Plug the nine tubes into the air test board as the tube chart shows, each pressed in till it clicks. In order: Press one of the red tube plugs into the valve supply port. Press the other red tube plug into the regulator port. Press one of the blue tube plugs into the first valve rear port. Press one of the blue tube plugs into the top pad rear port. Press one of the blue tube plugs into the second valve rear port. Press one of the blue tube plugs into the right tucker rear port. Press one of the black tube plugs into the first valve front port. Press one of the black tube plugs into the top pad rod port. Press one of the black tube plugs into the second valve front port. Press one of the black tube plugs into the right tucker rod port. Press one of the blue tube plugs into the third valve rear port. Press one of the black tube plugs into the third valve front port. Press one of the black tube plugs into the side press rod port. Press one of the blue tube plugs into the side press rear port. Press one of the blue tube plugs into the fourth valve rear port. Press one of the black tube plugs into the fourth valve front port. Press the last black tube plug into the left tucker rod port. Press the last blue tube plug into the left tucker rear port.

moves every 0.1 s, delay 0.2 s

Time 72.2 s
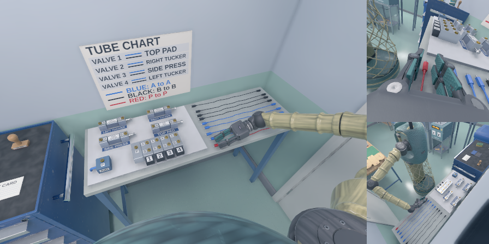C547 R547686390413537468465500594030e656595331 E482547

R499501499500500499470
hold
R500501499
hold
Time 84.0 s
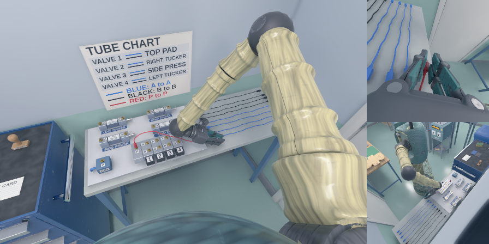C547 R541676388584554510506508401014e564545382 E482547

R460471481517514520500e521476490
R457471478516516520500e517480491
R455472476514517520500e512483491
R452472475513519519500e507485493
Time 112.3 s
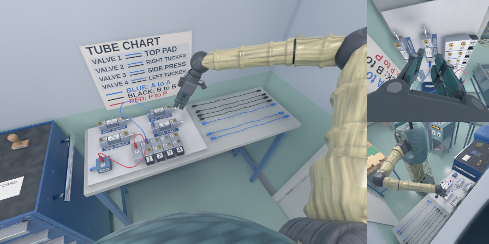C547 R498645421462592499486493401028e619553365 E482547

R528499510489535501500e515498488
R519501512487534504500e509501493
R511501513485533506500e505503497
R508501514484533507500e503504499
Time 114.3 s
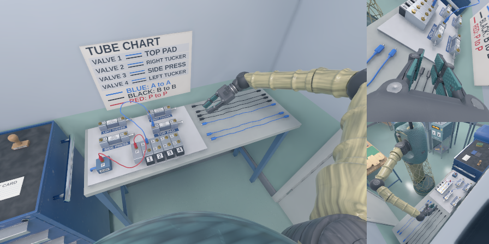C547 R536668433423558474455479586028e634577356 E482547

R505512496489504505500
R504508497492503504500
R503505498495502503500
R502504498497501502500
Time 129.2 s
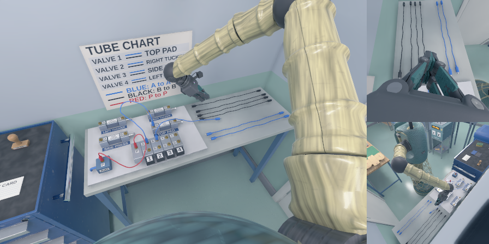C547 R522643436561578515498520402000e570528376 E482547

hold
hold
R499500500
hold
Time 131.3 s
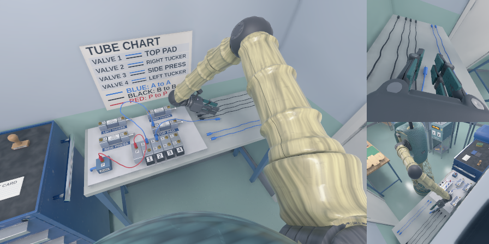C547 R543674439591541510511500401028e548556385 E482547

hold
hold
hold
hold
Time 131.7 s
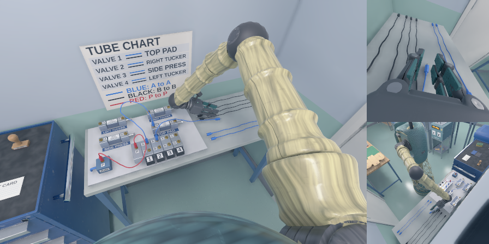C547 R543676439591540511512500401028e547557385 E482547

hold
R500500499
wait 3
R507509497
R512517495
R512519495
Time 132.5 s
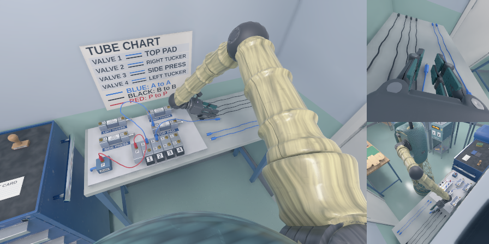C547 R543676439591540511512500401028e547557385 E482547

R508516497e504510501
R505514498e505511501
R503511499
R501506500
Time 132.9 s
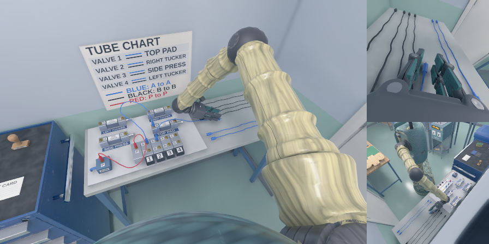C547 R548683437591540511512500401028e548561385 E482547

hold
R500503500500500500472
hold
hold
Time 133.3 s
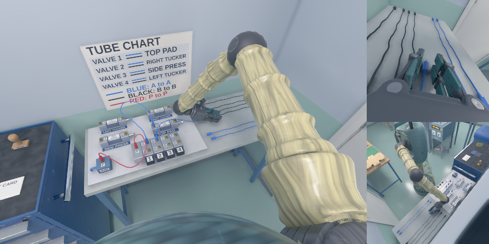C547 R549686437591540511512500401028e549564386 E482547

R501503499
hold
R501503499499500501500
hold
hold
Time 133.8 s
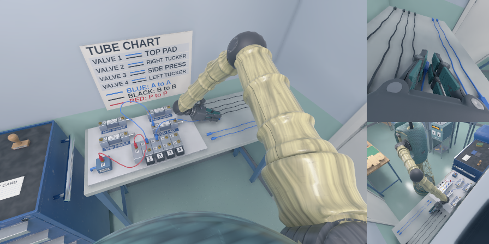C547 R549686437591540511512500401014e548564386 E482547

R499489499500500501500
R496475499500501503500e507478498
R485462501502503507500e512469496
R473457501504505511500e515466494
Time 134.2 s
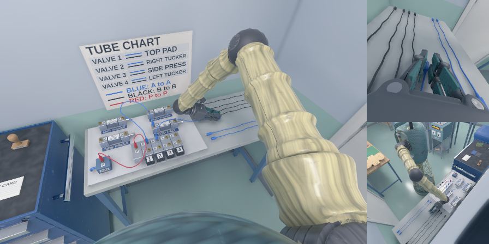C547 R548683437590541511512500401014e549562385 E482547

R463455502505506515500e514463492
R458455504505507518500e516467492
R457455504506508519500e517469491
R457454504506509520500e516472491
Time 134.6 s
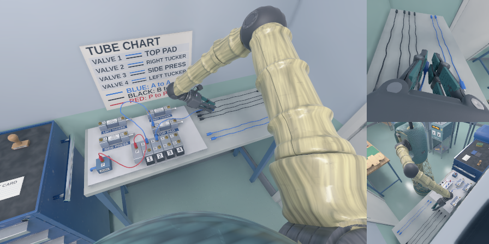C547 R536665438582557508505508400014e555547383 E482547

R456454503506509520500e516475491
R455455503506508519500e515478491
R455456504506507520500e514479491
R454457504506507521500e514483492
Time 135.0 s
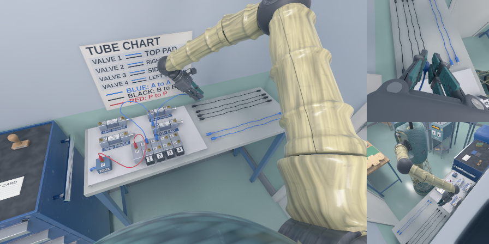C547 R517645440563577505488516402014e561535379 E482547

R452461504504504522500e514489494
R451466505502500523500e514495496
R451476505499494524500e516503499
R453486504497489524500e517512502
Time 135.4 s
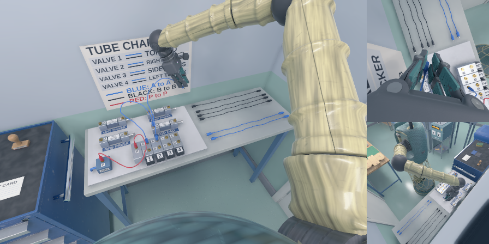C547 R494626442533594508476516404014e568527375 E482547

R459497504496485523500e517521505
R463505504496482522500e516528507
R465509503495480522500
R465510503494479522500
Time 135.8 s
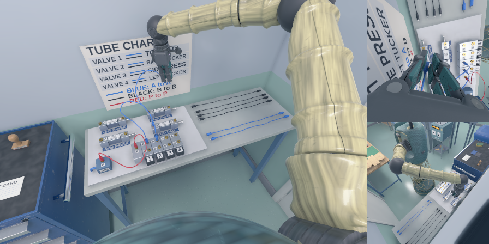C547 R476623443500600505493505400014e574534377 E482547

R465513503495479521500
R466518502495480520500
R471534501496483517500e497552511
R477549501497488514500
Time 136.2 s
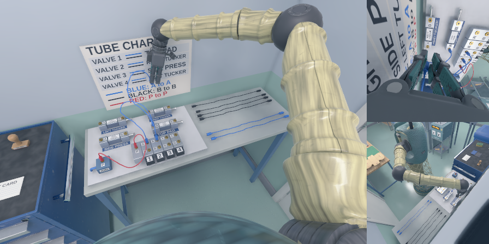C547 R463627444474596494519499402014e575546380 E482547

R486557501498493508500
R494554500
R498545498e496524502
R498499500498499499500
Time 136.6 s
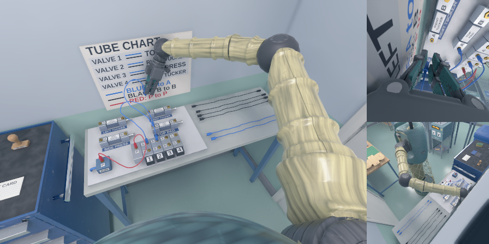C547 R454647444459591488534503406014e572565383 E482547

hold
hold
hold
hold
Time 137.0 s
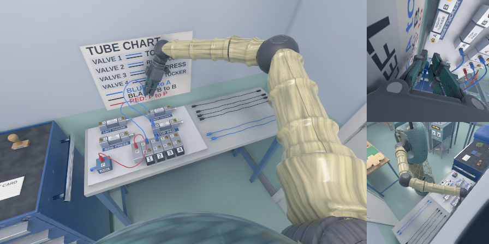C547 R454646445460591486534501406014e573566384 E482547

R502503493499508500500
R503509489499516499500
R504517491499522499500
R502522494500525500500e508494498
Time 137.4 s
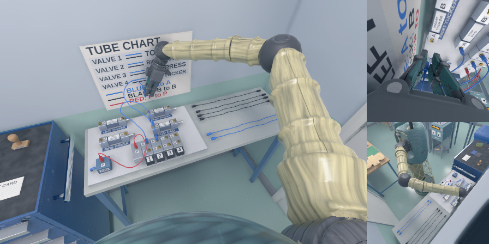C547 R455648442459591490523500403014e576564383 E482547

R500526497500523500500
R500525498500518500500
R500521499500511500500
R500517499500505500500
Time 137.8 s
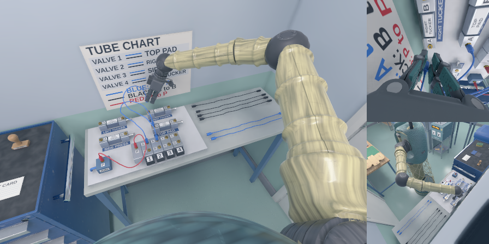C547 R455657441458591502493500400014e577562383 E482547

R499512500
R499508500
R500504500
R500501499
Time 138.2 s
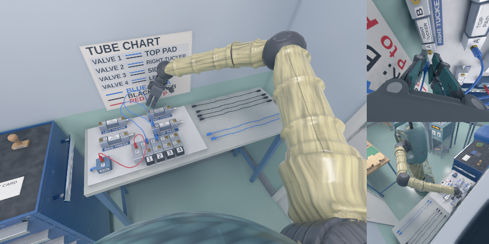C547 R455664441458591505486499401014e575563383 E482547

R500500499
hold
hold
hold
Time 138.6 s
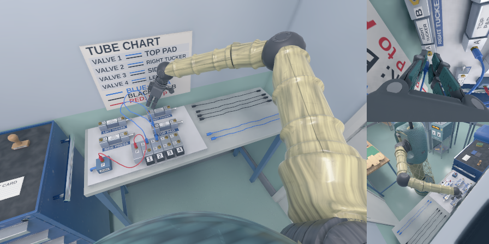C547 R456665441458591505486499401014e575563383 E482547

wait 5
R499507498e499506501
R499514496e500510501
R499516497
R499512499
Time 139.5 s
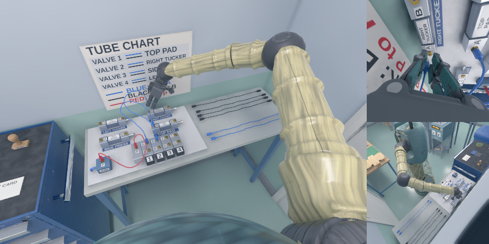C547 R455667440458591505486499401014e575565384 E482547

R499511499
R500510499
R500512499
R500514499
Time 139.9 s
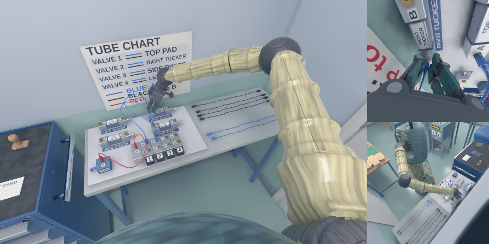C547 R455672440458591505486499401014e574568384 E482547

R500513500
hold
hold
hold
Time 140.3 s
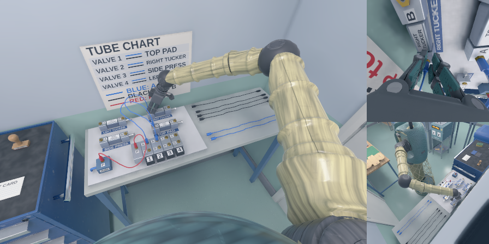C547 R455674440457590505487500401014e574569385 E482547

hold
R501504500
R501501500499500498514
R500500500
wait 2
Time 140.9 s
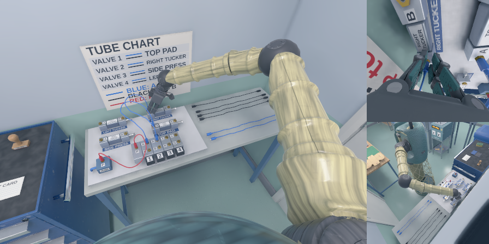C547 R455674440457590505487499401014e574569384 E482547

hold
hold
R501497499
R507487499
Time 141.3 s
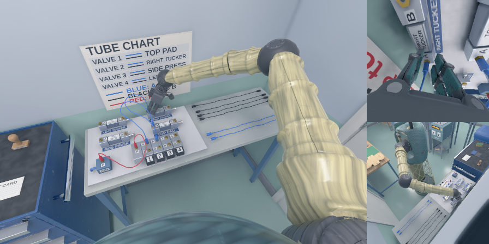C547 R455674440458591505487499401028e574568384 E482547

R514475498e519487495
R521462497e527480492
R527454496500501500500e533475489
R536453499499507501500e540473485
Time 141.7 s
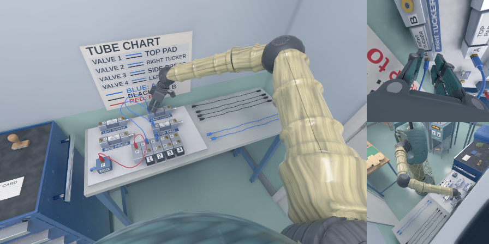C547 R458668439458591505486499401028e578565383 E482547

R544460502496515502500e544477482
R552472507494524504500e547481479
R556483511492531505500e546486478
R557489513491535506500e542488478
